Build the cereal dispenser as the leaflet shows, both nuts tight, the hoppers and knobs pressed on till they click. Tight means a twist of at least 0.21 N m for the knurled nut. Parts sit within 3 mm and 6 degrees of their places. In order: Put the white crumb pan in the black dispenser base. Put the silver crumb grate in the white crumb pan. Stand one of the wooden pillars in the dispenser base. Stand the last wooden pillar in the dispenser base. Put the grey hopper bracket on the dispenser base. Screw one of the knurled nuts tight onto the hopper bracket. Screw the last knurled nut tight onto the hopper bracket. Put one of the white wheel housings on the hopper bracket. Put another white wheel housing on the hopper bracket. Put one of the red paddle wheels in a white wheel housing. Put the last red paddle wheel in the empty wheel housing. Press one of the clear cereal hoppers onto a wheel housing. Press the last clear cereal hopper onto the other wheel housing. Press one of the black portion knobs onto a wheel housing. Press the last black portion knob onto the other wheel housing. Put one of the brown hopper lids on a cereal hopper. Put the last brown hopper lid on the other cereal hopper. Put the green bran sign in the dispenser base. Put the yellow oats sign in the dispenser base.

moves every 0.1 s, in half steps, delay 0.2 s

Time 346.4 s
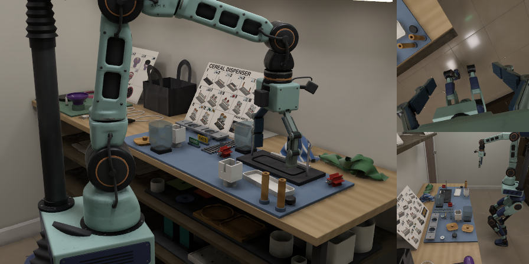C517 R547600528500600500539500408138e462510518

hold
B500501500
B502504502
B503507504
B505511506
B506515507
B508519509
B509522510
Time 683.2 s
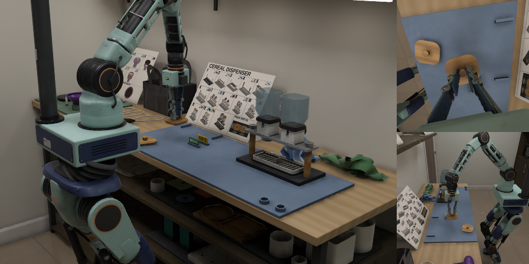C517 R482631737500600501570499572021e472508669

R541444446498530501500
R542446446498530501500
R542448446498530501500
R545446442497530499500
R543444443500530500500
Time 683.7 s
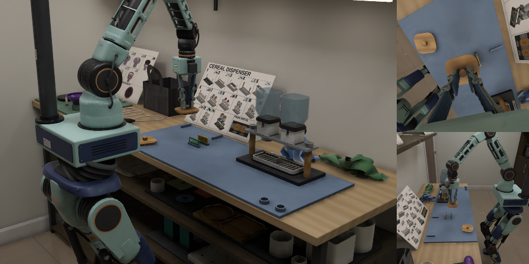C517 R493616723500600501587500549021e469498655

R541442446500530500500
R541442448498530501500
R543444447498530501500
R545448447498532501500
R547448446500532500500
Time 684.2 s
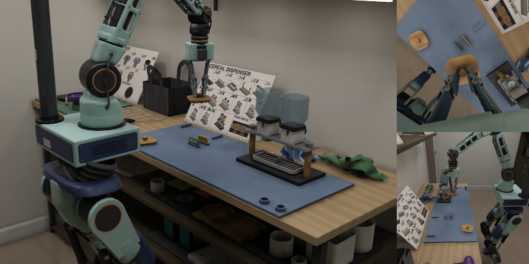C517 R505601708500600501598500522021e462491644

R548456448499530498500
R552460448497532499500
R556466447498532501500
R558468448500532500500
R557474448500532500500
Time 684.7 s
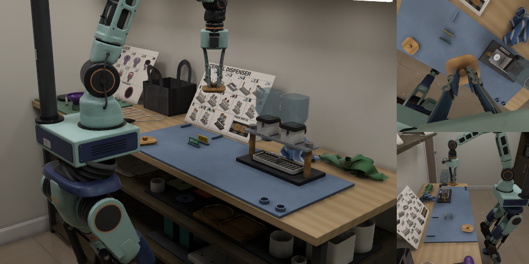C517 R518588694500600500600500492021e458488637

R559480450500532500500
R564484452500534500500
R566486451498534501500
R564486452497534499500
R564486452499534498500
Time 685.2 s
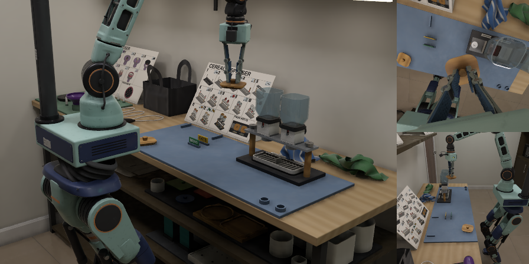C517 R535582680500600500592500462021e462489635

R564486452499534498500e536516487
R566486451500534500500
R564488450500532500500
R563490452499530498500
R561492455499524498500
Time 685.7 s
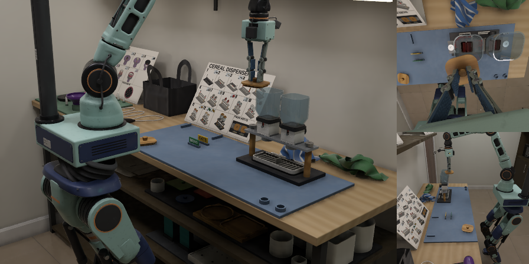C517 R553578667499600500576500434021e472494633

R561494460499518498500
R562498466499510498500
R559500471499506498500
R558502472
R556504473
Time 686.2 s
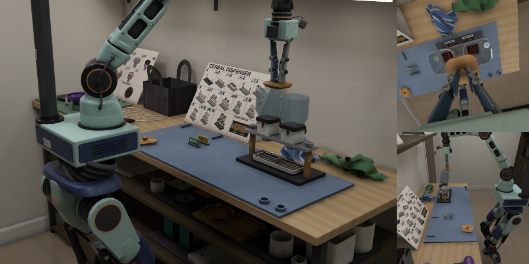C517 R570577656500600500563500422021e484501632

R545506477
R532512484
R517518493
R506522498
R500514500
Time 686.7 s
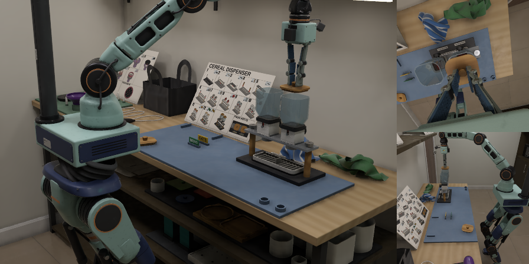C517 R582579650500600499562500422021e495512632

hold
hold
R501502502
R502506504
R502508504
R502508504
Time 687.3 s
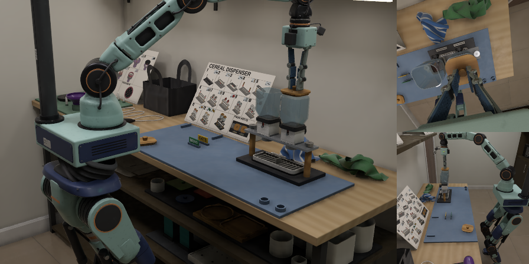C517 R582581650501600499562499422021e496512632

hold
hold
hold
R497502499
R497504497
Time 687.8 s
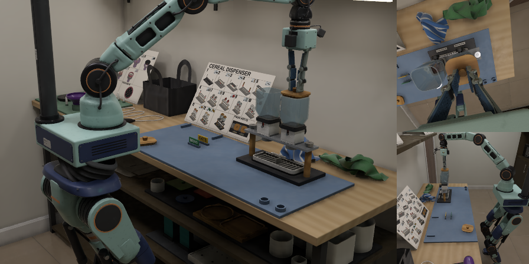C517 R582583651501600499562499422021e496513632

R497506497
R499506498
R500508500
R500508500
hold
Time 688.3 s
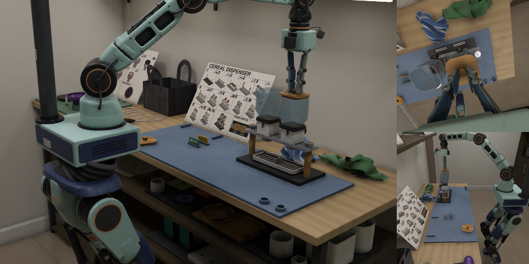C517 R582584651500600499562499422021e496512632

hold
R500502500
hold
R502502499
hold
R500502500
R500502500500498500500
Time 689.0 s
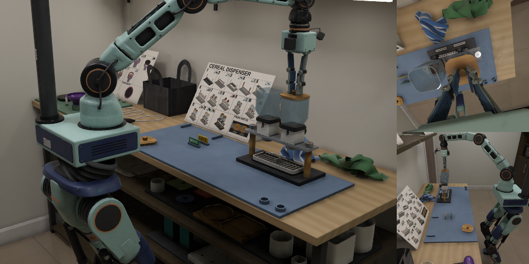C517 R582585651500600500562499422021e496513631

hold
hold
R500502500500500500517
hold
hold
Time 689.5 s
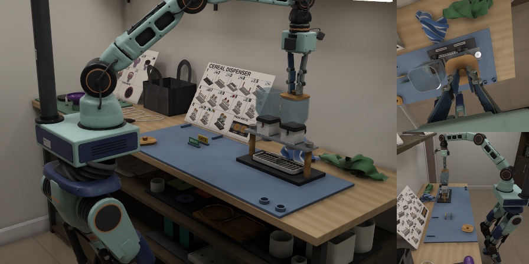C517 R582585651500600500563499422021e496513631

hold
hold
hold
R500484500
R500468500
R496462502
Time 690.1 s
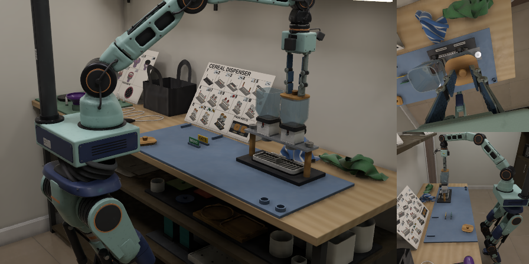C517 R582586651500600500563499422038e496513631

R486468504500498500500
R463478509500494500500
R435488516500490500500
R416494522500486500500
R409498525500484500500
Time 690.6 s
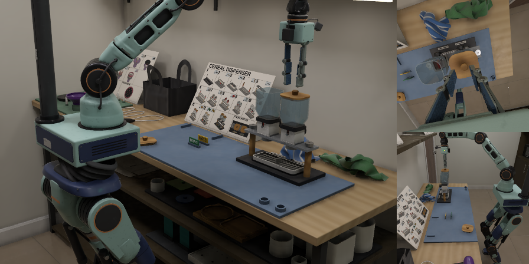C517 R578578651500600500565499424038e492509631

R410504529501484502500
R412508534501482502500
R417516541501480502500
R423522543499480503500
R424530547499478503500
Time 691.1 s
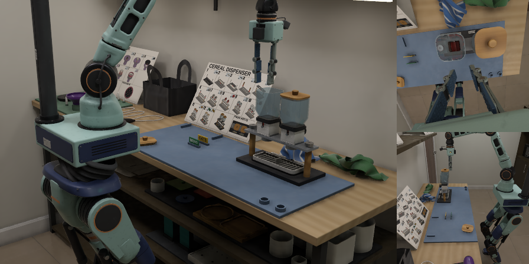C517 R554578659501600500575499434038e472493630

R426536550501476502500
R425538548501476502500
R424538547500476500500
R424538547500476500500
R425538548501476502500
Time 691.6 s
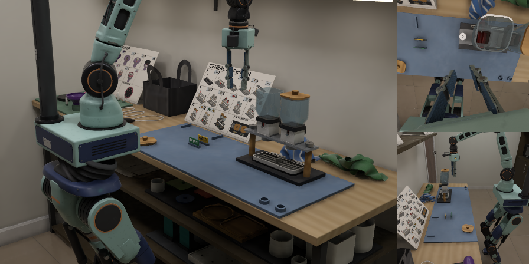C517 R533587671501600500587499451038e460488632

R427540550501476502500
R427540550501476502500
R427540550500476500500
R426540552500476500500
R428538551500478500500
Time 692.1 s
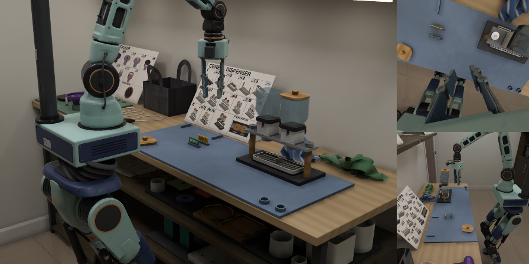C517 R513597684500600500596499472038e453486634

R426540550501476502500
R426538552501476502500
R426538552501476502500
R422536552503476501500
R423534549502476499500
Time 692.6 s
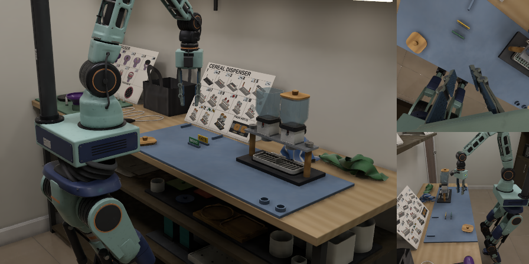C517 R493608697501600499600499494038e453486639

R427536548500478500500e515514531
R432542550501478502500
R435544551501478502500
R432546554500480500500
R436550555502482499500
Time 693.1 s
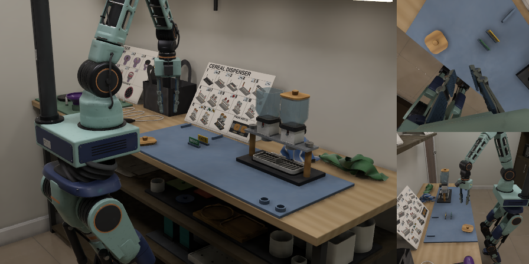C517 R473618711501600500599499516038e455490648

R438552554503482501500
R440554553503482501500
R445554549500484500500
R459558537500490500500
R480554519503494501500
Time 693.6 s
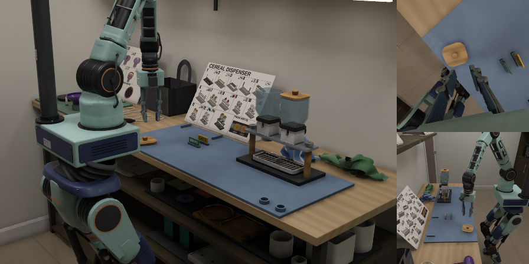C517 R455632725500600500594500533038e458498665

R493546505
R500534500
R500520500
hold
hold
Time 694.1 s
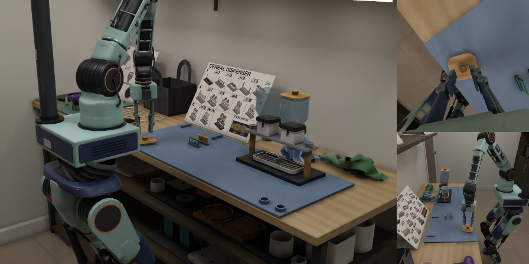C517 R449646730500600500592500539038e459506677

hold
R502512499
R502522499
R502528499
R501524502
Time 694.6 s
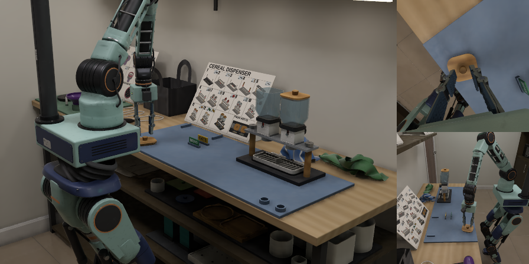C517 R450647730500600501592500539038e459507678

R500514500
R500504500
hold
hold
R500500500500502500479
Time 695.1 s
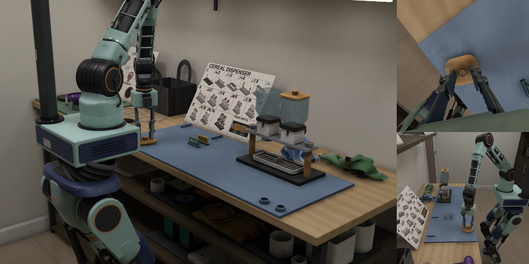C517 R450652730500600500592500539038e459510681

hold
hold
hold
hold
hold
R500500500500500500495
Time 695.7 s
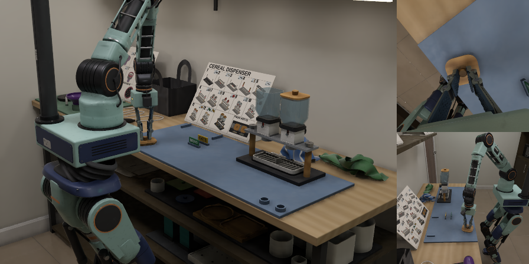C517 R450652730500600500593500538021e459510681

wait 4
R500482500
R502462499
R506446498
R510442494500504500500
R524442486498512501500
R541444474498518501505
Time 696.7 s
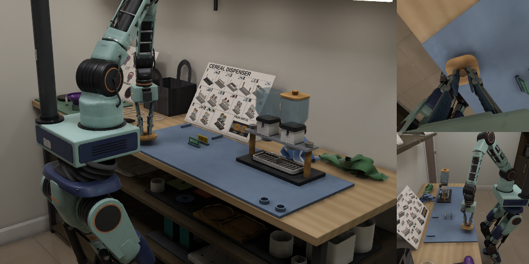C517 R450645730500600501593499538022e459506676

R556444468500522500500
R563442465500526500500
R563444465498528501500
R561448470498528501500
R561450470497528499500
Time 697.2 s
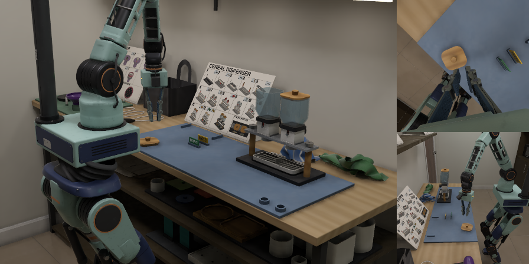C517 R462629723500600501598500521017e459496661

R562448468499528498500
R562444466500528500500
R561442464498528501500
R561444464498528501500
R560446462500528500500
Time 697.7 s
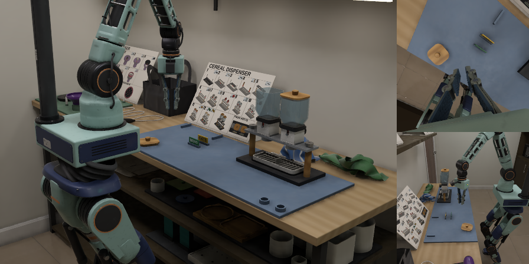C517 R479614715500600501600500495017e456490649

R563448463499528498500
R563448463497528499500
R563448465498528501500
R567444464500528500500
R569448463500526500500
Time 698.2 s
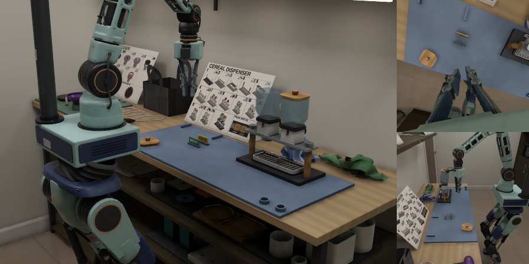C517 R496600705500600500595500469017e453487641

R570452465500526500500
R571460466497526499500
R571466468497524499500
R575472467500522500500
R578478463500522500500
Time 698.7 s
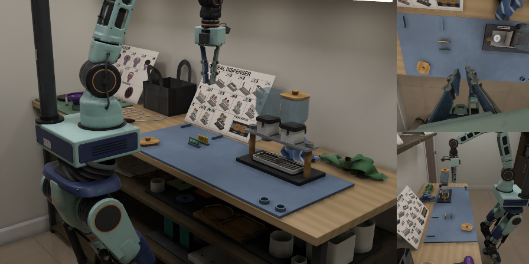C517 R514586695500600500584500446017e455487638

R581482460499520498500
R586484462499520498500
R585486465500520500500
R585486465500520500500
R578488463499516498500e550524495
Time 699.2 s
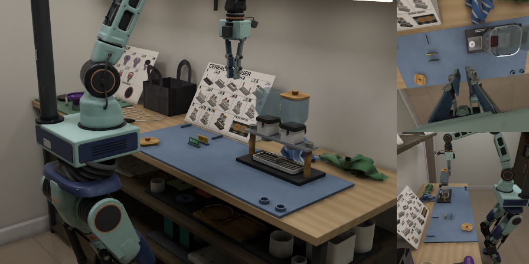C517 R536580686500600500572500430017e465491638

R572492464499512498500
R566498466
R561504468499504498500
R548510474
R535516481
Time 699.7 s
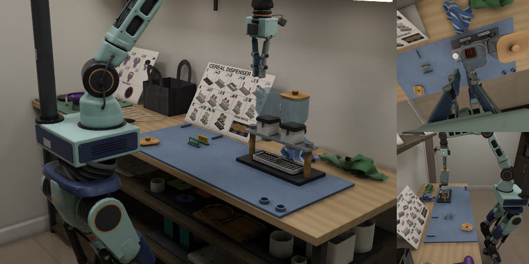C517 R557577677500600500562500422017e478498638

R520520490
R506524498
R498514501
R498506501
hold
